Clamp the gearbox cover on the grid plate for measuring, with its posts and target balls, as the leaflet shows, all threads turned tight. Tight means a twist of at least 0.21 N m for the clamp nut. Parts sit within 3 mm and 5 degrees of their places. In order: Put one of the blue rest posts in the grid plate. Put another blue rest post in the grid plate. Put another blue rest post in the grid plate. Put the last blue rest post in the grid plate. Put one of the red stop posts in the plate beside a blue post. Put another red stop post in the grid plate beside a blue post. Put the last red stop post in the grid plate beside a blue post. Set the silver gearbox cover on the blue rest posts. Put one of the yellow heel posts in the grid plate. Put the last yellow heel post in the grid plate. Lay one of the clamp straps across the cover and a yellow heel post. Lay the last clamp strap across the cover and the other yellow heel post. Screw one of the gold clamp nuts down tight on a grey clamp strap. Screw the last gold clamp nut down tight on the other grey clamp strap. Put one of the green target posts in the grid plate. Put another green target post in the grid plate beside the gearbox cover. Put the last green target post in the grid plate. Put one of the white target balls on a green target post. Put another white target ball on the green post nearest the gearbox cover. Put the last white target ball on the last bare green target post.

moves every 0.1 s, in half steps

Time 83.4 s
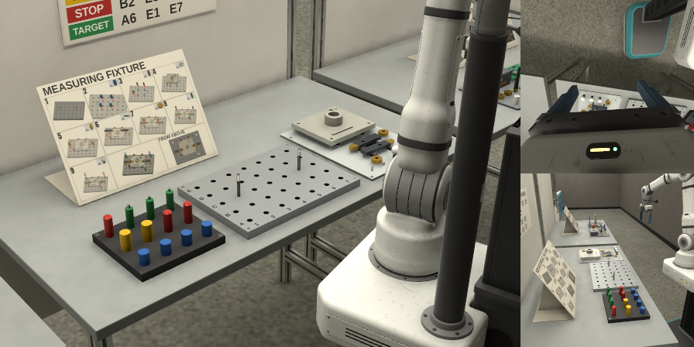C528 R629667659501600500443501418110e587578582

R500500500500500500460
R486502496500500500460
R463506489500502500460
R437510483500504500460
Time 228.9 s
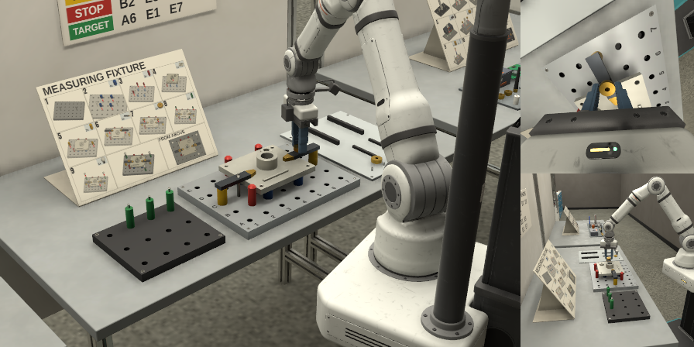C528 R528717682500600500525500403029e554596618

R500500500500620500500
R500500500500618500500
R500500500499618498500
R500500500499618498500
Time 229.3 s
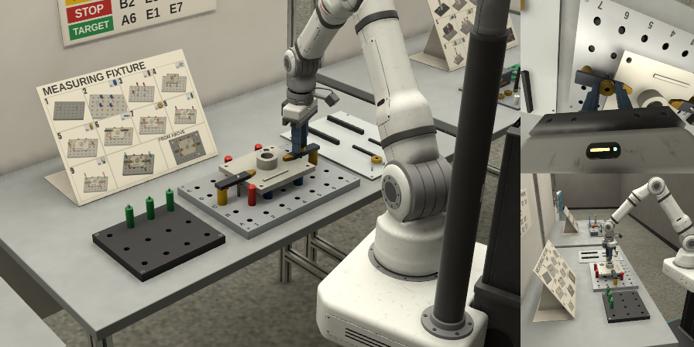C528 R528717682500600500445500417029e554596618

R500500500500618500500
R500500500500620500500
R500500500500620500500
R501500502500618500500
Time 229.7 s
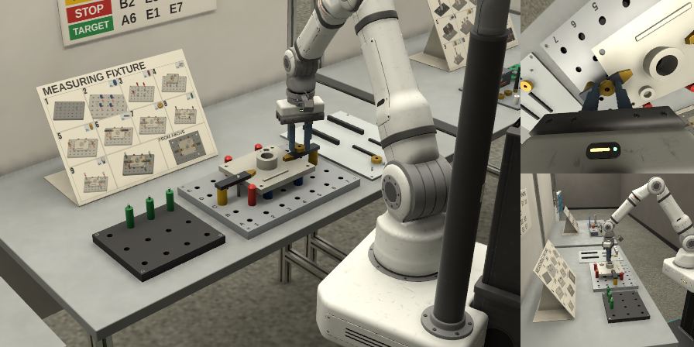C528 R528717682500600500401500485028e554596618

R501500502500618500500
R501500502500618500500
R501498502500618500500
R501498502499620498500
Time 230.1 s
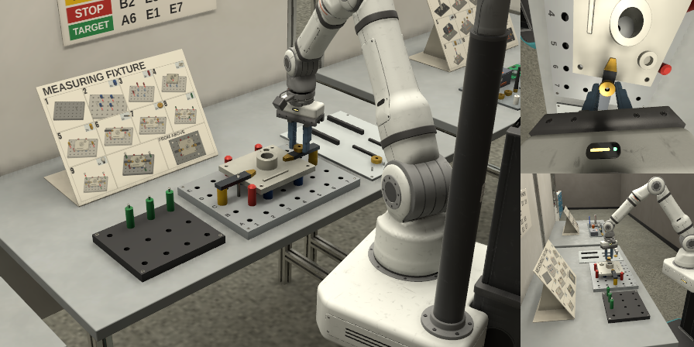C528 R528717682500600500423500563028e554596618

R501498502499620498500
R501498502499618498500
R503498501499618498500
R502498499499620498500
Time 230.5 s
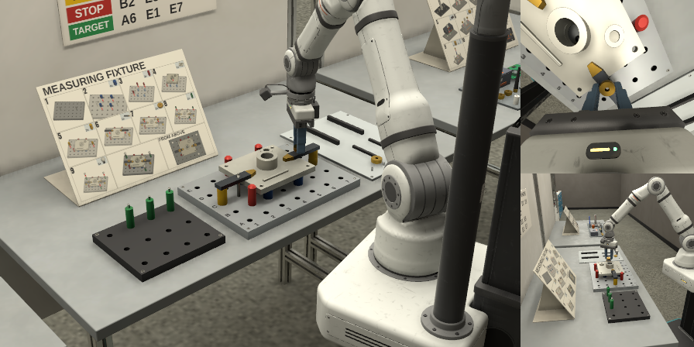C528 R528717682500600500495500600028e554596618

R500498500500620500500
R500498500500612500510
R500498500500574500500
R502498499499532498500
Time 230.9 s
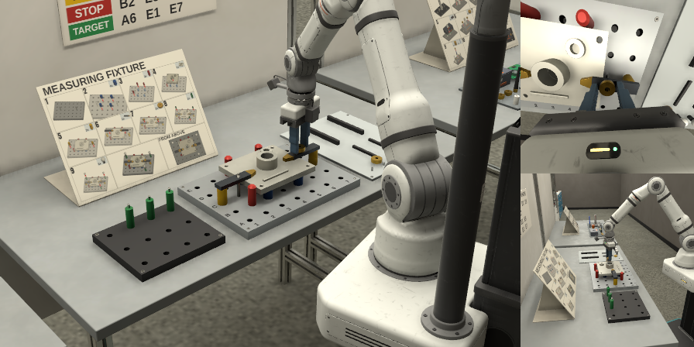C528 R528717682499600500562500579038e554596618

hold
R500500500
hold
hold
hold
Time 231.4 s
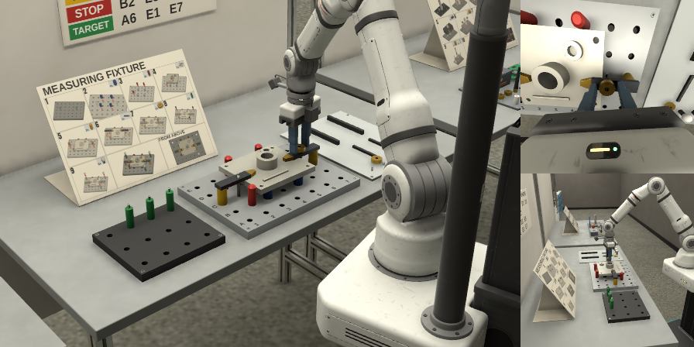C528 R528717682500600500564500577038e554596618

R500500500500454500500
R500500500501406502500
R500500500501382502500
R502500499500382500500
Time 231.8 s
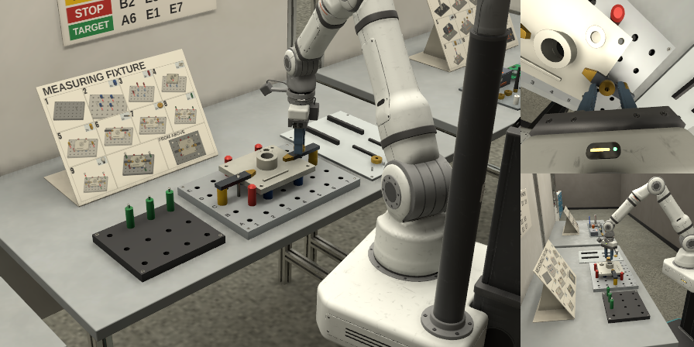C528 R528717682500600500507500600038e554596618

R500500500500382500500
R500500500500382500500
R500500500501382502500
R500498500501382502500
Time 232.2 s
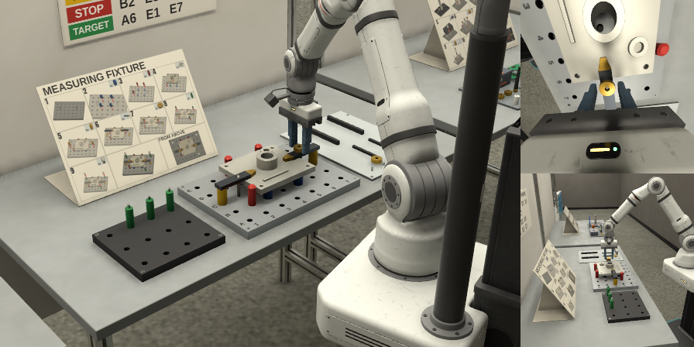C528 R528717682500600500431500572038e554596618

R500498500500382500500
R500500500500382500500
R500500500500382500500
R502500499500382500500
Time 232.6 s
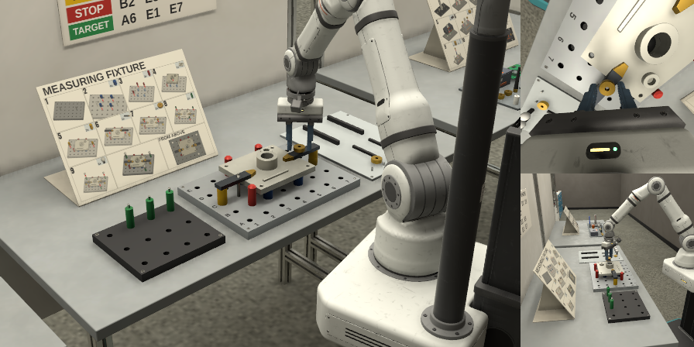C528 R528717682500600500400500508038e554596618

R502500499500380500500
R500500500500380500500
R500500500500382500500
R500500500500382500500
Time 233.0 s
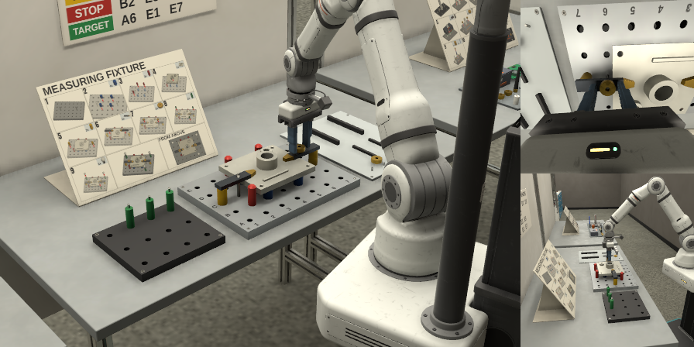C528 R528717682500600500435500424038e554596618

R500500500500382500500
R500498500500382500500
R500498500500382500500
R500500500500382500500
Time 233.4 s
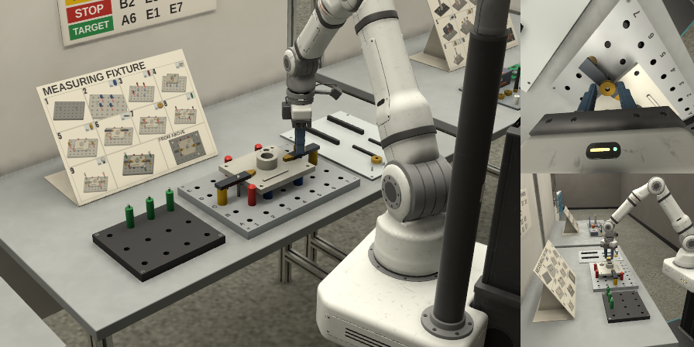C528 R528717682500600500513500401038e554596618

R500500500501380502500
R500500500499380503500
R500500500500382500500
R500500500500382500500
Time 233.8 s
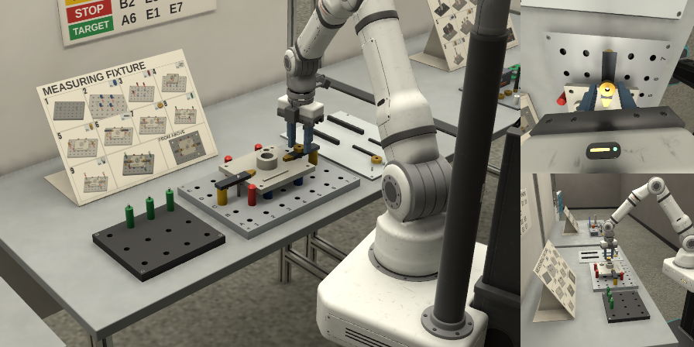C528 R528717682500600500582500443038e554596618

R499500498500382500500
R502498499501390502500
R500500500501428502500
R500500500500470500500
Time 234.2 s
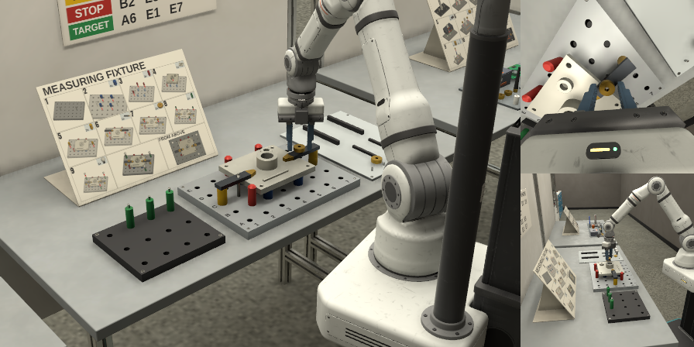C528 R528717682500600500600500503038e554596618

hold
R500498500500500500462
hold
hold
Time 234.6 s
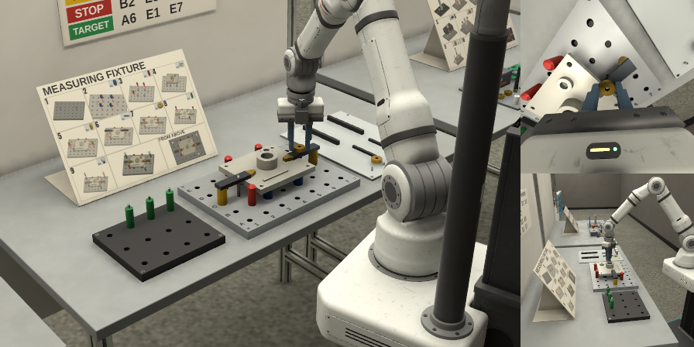C528 R528717682500600500600500504030e554596618

hold
hold
hold
R500500500500548500500
R500500500500594500500
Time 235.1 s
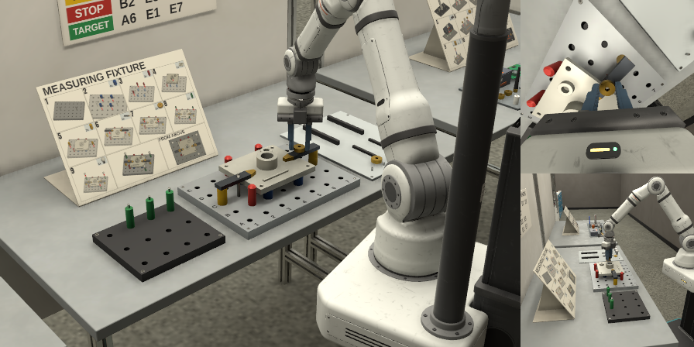C528 R528717682500600500600500493029e554596618

R500500500500618500500
R500500500500618500500
R500500500499620498500
R500500500499620498500
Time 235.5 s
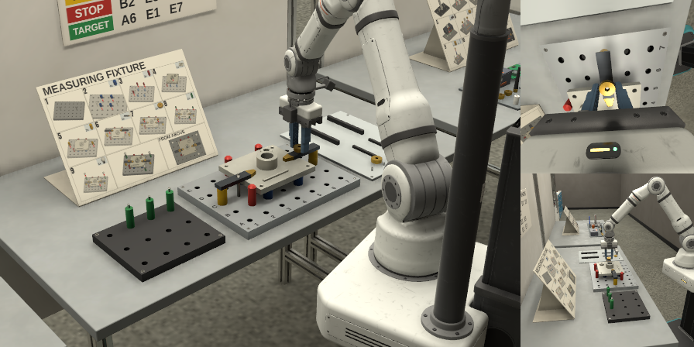C528 R528717682500600500554500416030e554596618

R500500500499620498500
R500500500500620500500
R500500500500620500500
R500500500497620499500
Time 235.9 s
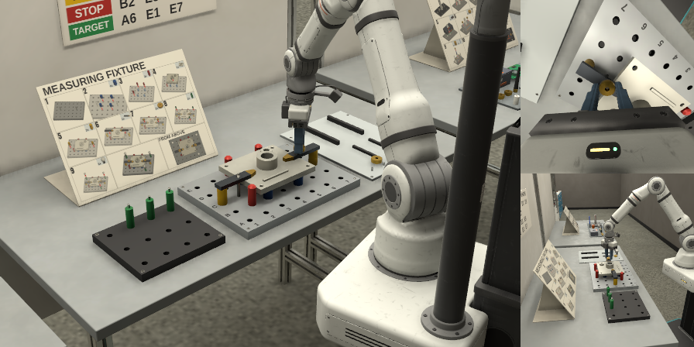C528 R528717682500600500474500404030e554596618

R500500500497620499500
R500500500500620500500
R500500500500620500500
R502500499498622501500
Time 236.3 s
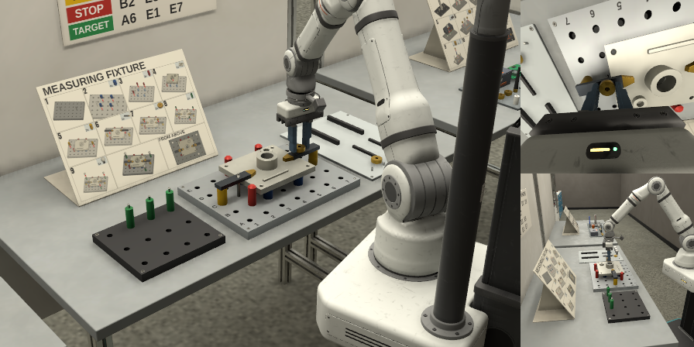C528 R528717682500600500411500455029e554596618

R500500500498620501500
R500500500500620500500
R500500500500620500500
R500500500500620500500
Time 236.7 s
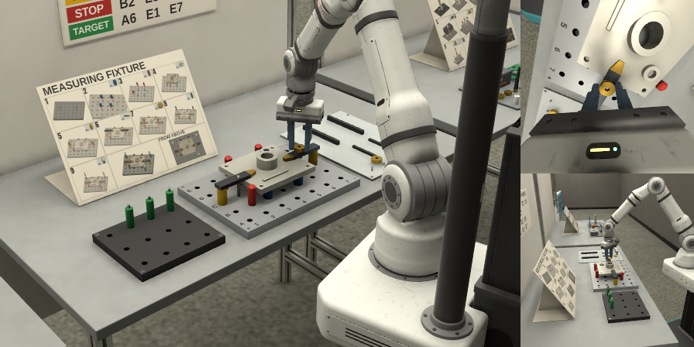C528 R528717682500600500407500536030e553596618

R500500500500620500500
R500500500500620500500
R500500500499620498500
R500498500499620498500
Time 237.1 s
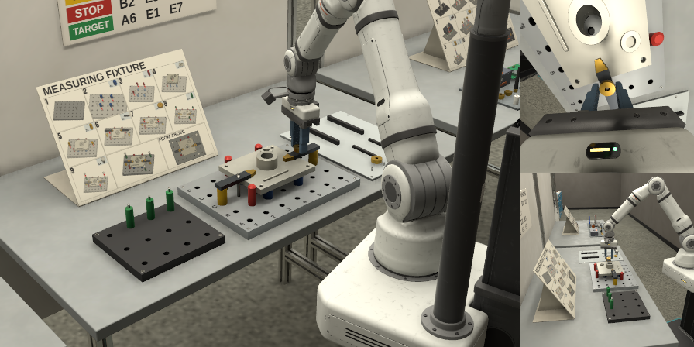C528 R528717682500600500464500593030e554596618

R500500500499620498500
R500500500500620500500
R500500500500620500500
R502500499498612501500
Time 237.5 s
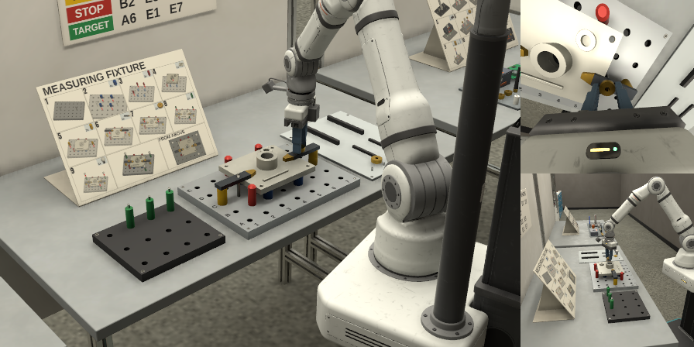C528 R528717682500600501536499593029e554596618

R500500500497572499500
R500500500498532501500
R501500502500508500500
hold
hold
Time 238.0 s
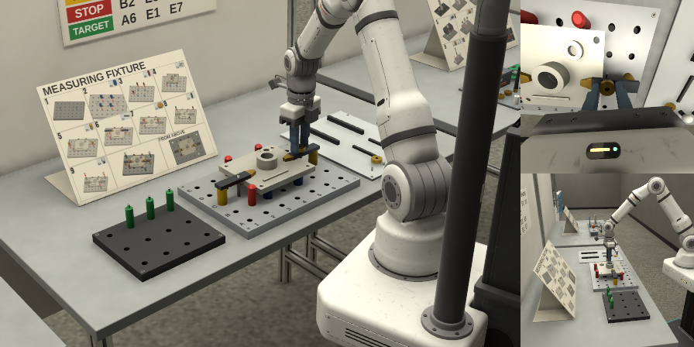C528 R528717682500600500564500577029e554596618

R500500500500500500513
hold
hold
hold
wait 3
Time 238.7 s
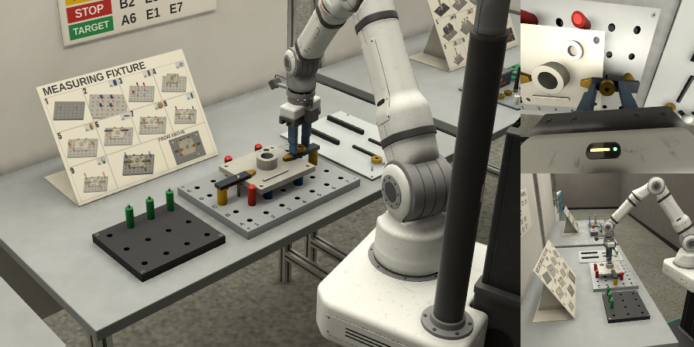C528 R528717682500600500564500577042e554596618

hold
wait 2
R500488500
R503476501500496500500
R516464505500468500500
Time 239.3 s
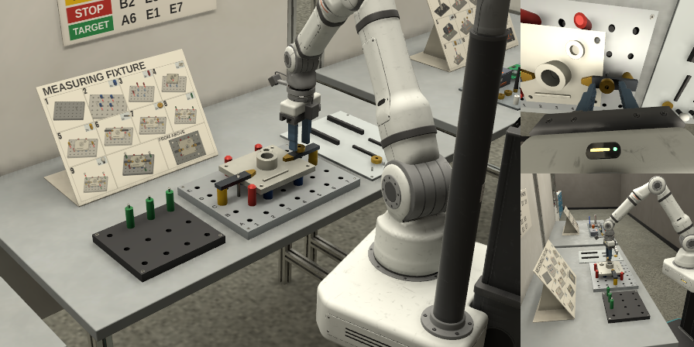C528 R528714682500600500562500579042e554595617

R532460508500436500500
R552468517500412500500
R566480521500400500500
R575494524501396502500
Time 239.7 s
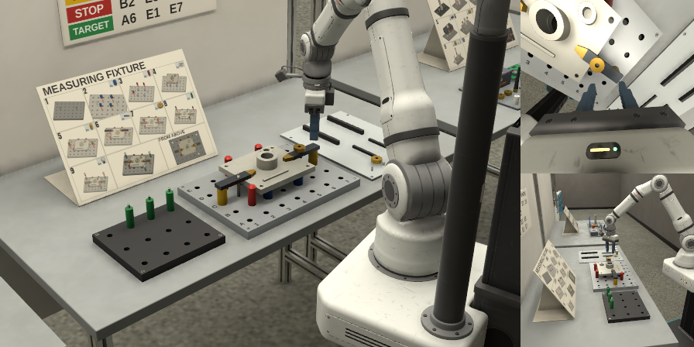C528 R539709685500600500503500600042e559593615

R576500521501396502500
R576508521500396500500
R575512522500394500500
R573516524500394500500
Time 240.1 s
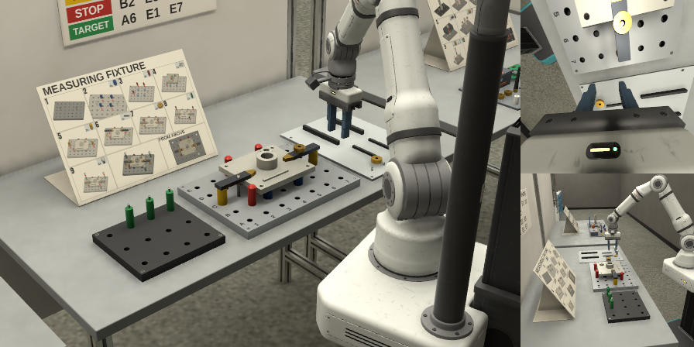C528 R555710690499600500435500576042e566593618

R573518523502396499500
R572524521502396499500
R570530521500396500500
R568536520500394500500
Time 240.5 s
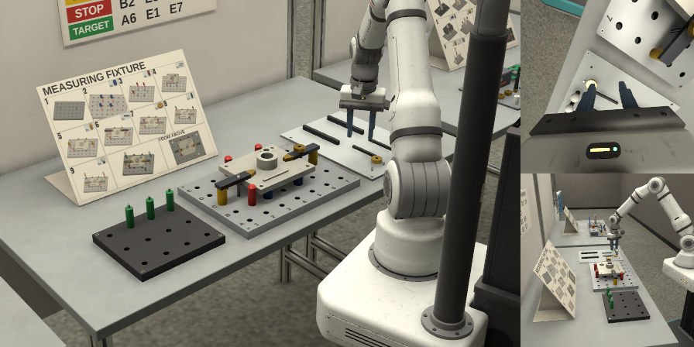C528 R570716694500600500401500513042e572596623

R563540519500396500500
R552544517502404499500
R540546512502414499500
R525544506500430500500
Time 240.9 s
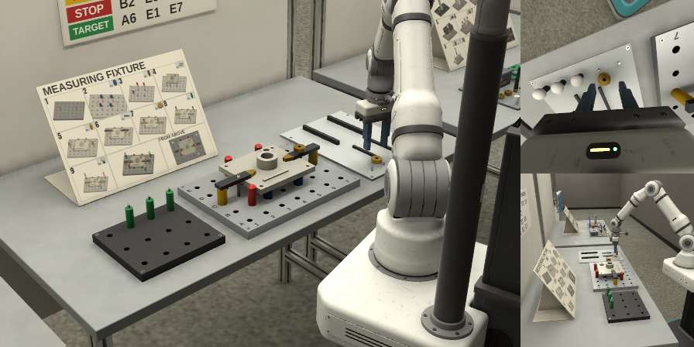C528 R579725697500600500413500450042e577602629

R514534504500446500500
R507520502500470500500
R502506499502488499500
R500500500
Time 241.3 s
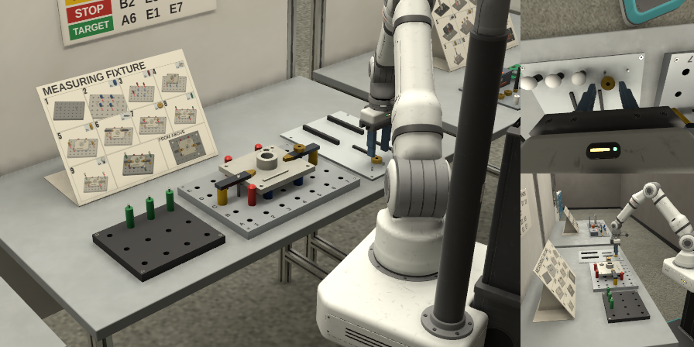C528 R581728698500600500424500434042e578604632

hold
R500502500
R497512499
R497522497
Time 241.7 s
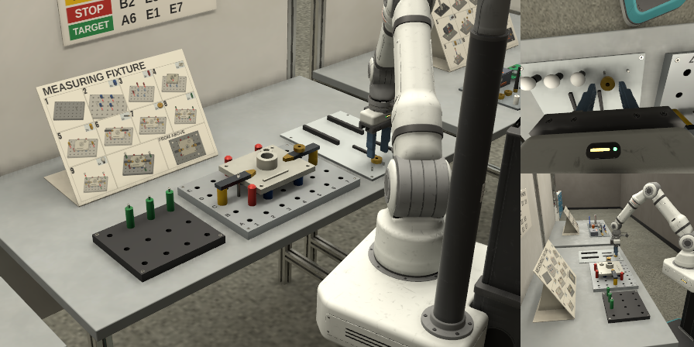C528 R580730697500600500424500435042e578604632

R497530499
R500528500
R500518500
hold
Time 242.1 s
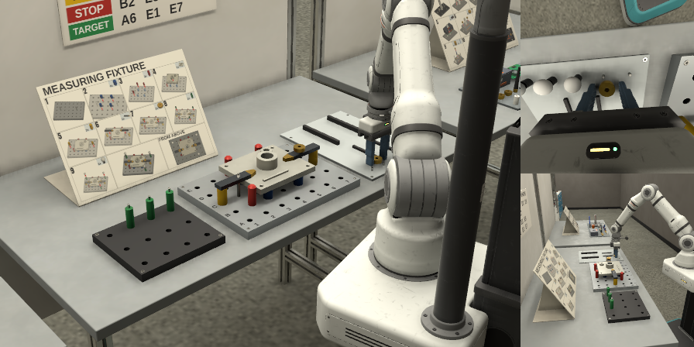C528 R580735697500600500424500435042e578607635

hold
R500498500500500500460
R500498500500500500460
R500500500500500500460
R500500500500500500467
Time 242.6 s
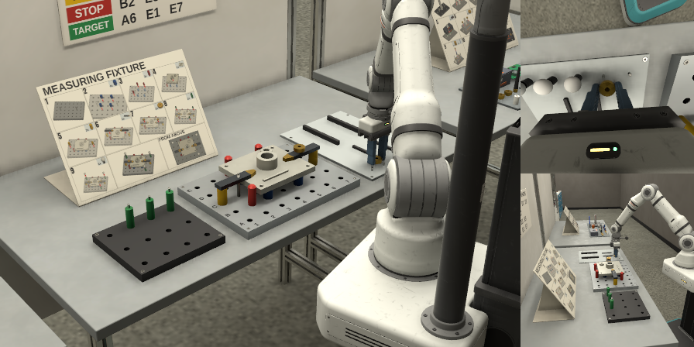C528 R580735697500600500424500435030e578607635

hold
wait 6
R500480500
R497456499500496500500
R480438490500472500500
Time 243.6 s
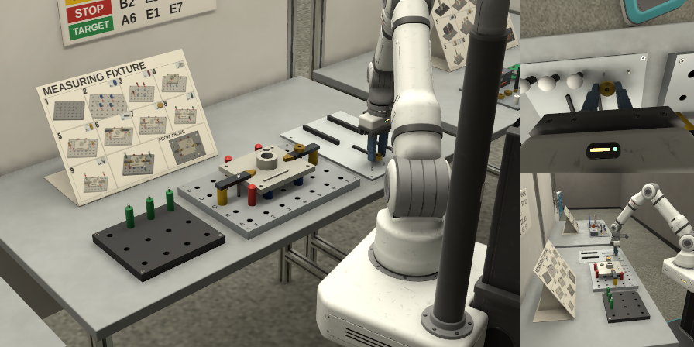C528 R580731697500600500425500434029e578605633

R458434476500442500500
R431440464500420500500
R414450455500412500500
R403460448498408501500
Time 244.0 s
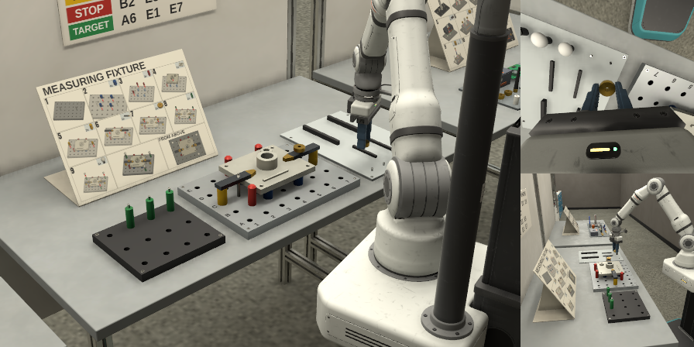C528 R568719691501600501466501406029e572596623

R400468444498408501500
R398472445499408503500
R398476445501406502500
R398480445501406502500
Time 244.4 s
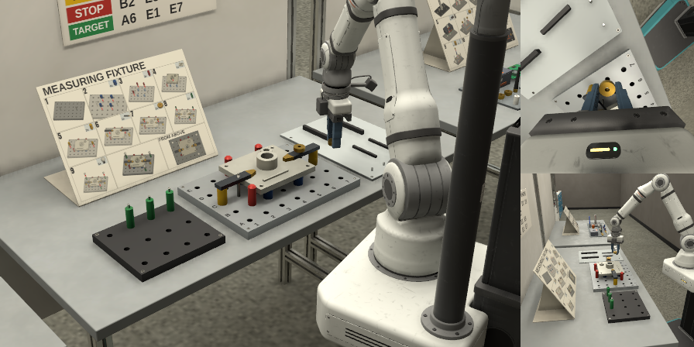C528 R550713681500600500522500403029e563591613

R398484445500408500500
R398486445498408501500
R398488445498408501500
R398490445499408503500
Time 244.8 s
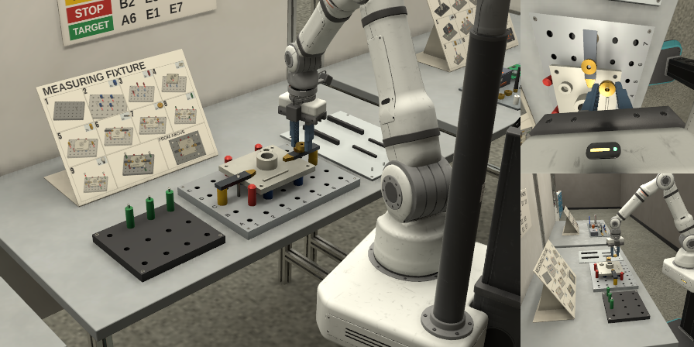C528 R526710668501600500582499443029e555589606

R396494446499406503500
R396496446499406503500
R396500446499408503500
R405506449501416502500
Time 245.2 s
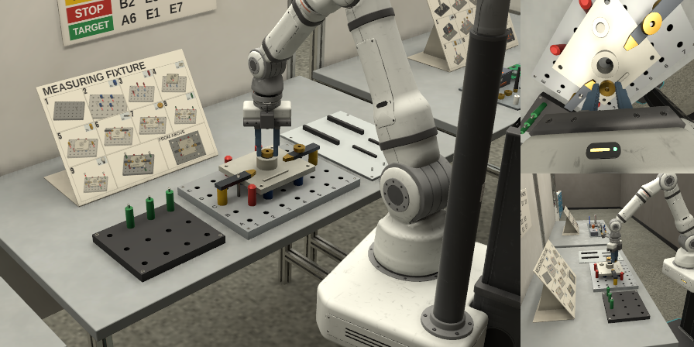C528 R505709657500600500600500506029e547589601

R415512454501424502500
R434518467498438501500
R455522477498454501500
R477516489498474501500
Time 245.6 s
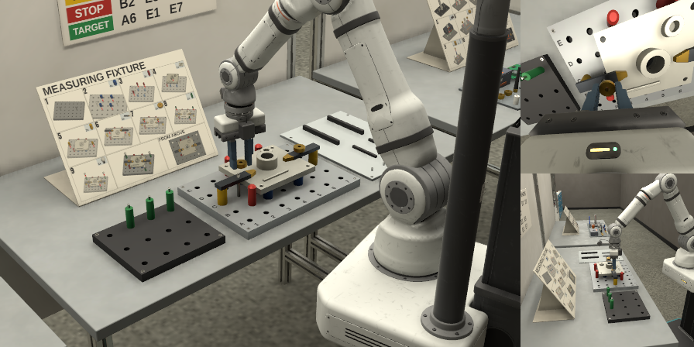C528 R491713650501600500587500550029e539591600

R492504496501490502500
R500498500
hold
hold
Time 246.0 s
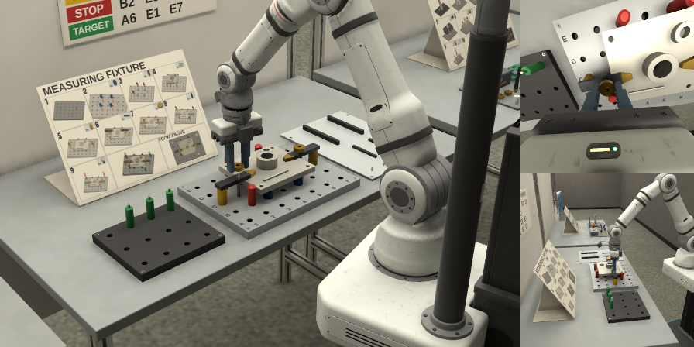C528 R490713649500600500585500553029e538592600

R502504499
R502510499
R503516501
R501516502
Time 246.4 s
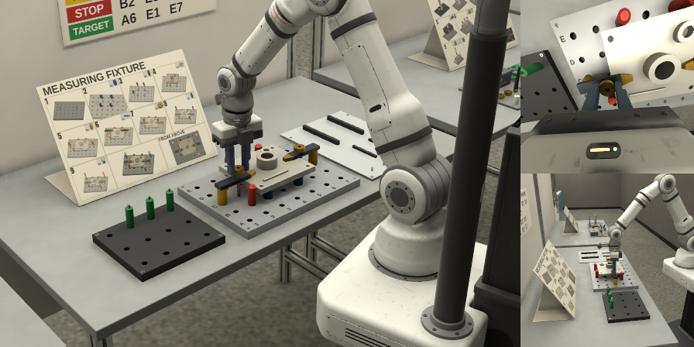C528 R490716649500600500585500553029e537592601

R500510500
R500504500
hold
hold
R502502499500546500500
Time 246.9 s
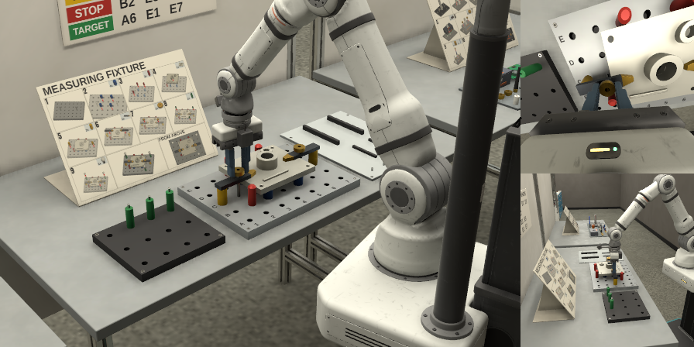C528 R490716649500600500585500553028e537593602

R502502499500594500500
R502502499499618498500
R502502499499620498500
R502502499499620498500
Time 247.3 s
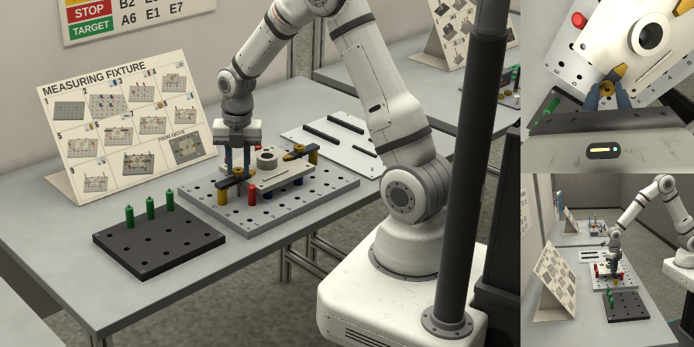C528 R490716649500600500600500494028e537593602

R500502500499620498500
R500500500499618498500
R500500500499618498500
R500500500499618498500
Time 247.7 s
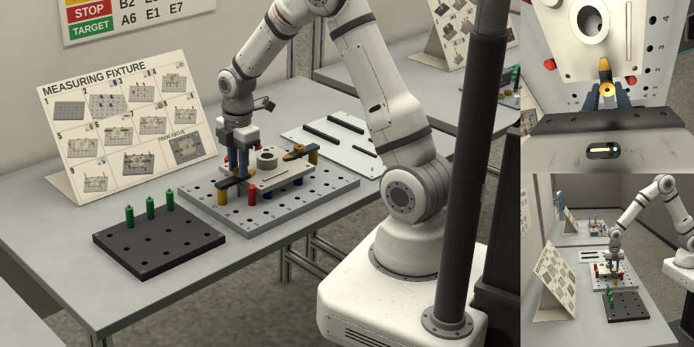C528 R490716649499600500554500416028e537593602

R500500500499620498500
R500500500499620498500
R500500500499618498500
R500500500499618498500
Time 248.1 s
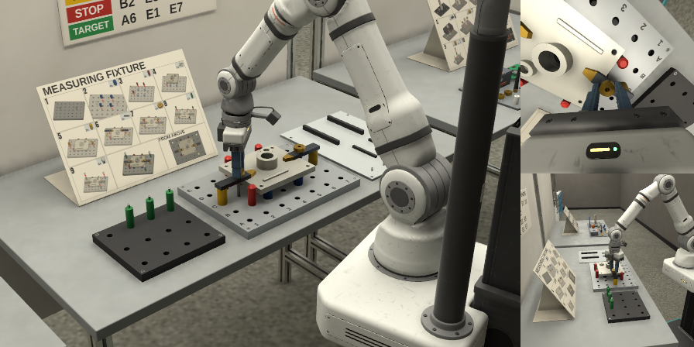C528 R490716649500600500484500401028e537593601

R500500500500618500500
R500500500500620500500
R500500500500620500500
R500500500500618500500
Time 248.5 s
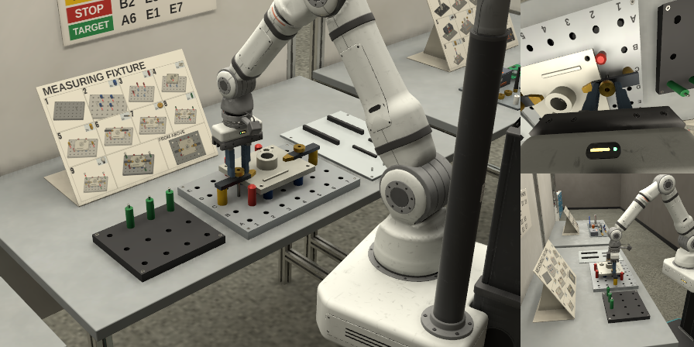C528 R490716649500600500411500455028e537593602

R500500500500618500500
R500500500500618500500
R500500500500618500500
R500500500499618498500
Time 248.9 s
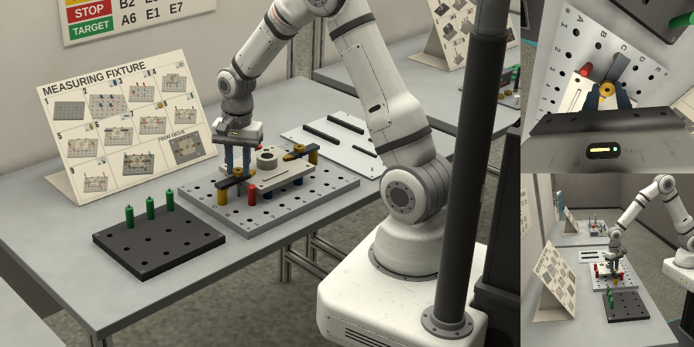C528 R490716649500600500407500536028e537593602

R500500500499620498500
R500500500500620500500
R502500499500618500500
R502500499499618498500
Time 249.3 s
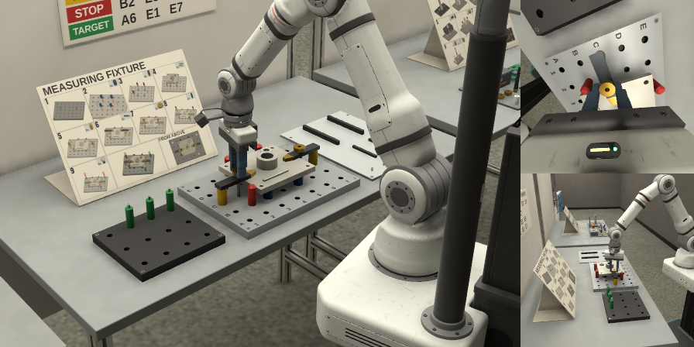C528 R490717649500600500464500593028e537593602

R502500499499614498500
R502500499499586498500
R502500499499554498500
R502500499500526500500
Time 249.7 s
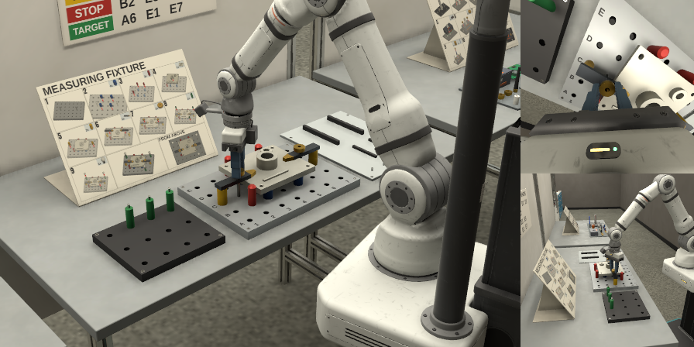C528 R490717649500600500525500597028e537593602

hold
hold
R502500499499500498510
hold
